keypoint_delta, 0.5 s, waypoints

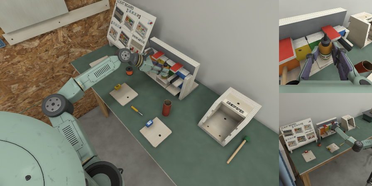R 114 587 627, 84 52 16, 19 0 -98, 39. Base. Camera 784, -2 79 62, 100 3 0

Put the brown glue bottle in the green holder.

R504507501498508488494508510 B500500500
